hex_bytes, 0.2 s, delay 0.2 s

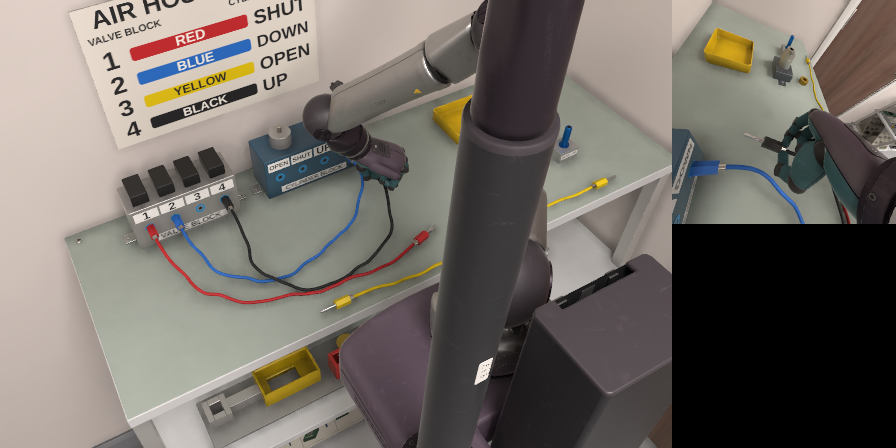R 64 907 940, -4 98 18, 100 4 4, 0, tips 17 35 106, 19 55 108, 7 45 63, -10 42 57, -22 42 52. Base. Camera 964, -2 74 67, 100 3 0

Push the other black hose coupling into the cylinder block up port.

8166CD84885C7C4656FFF800800800800800800800800800800800800800800800800800800
